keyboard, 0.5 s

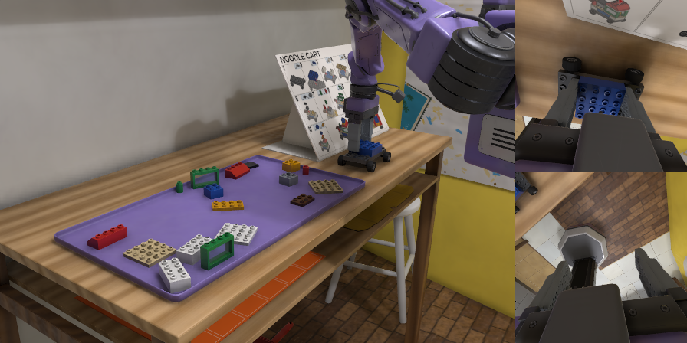R 576 120 1252, 0 100 0, 87 0 49, 94. L 266 371 1265, 0 100 0, 58 0 81, 62. Camera 424, 0 34 94, 100 0 0

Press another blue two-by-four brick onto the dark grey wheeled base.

L> r13 s1 z12
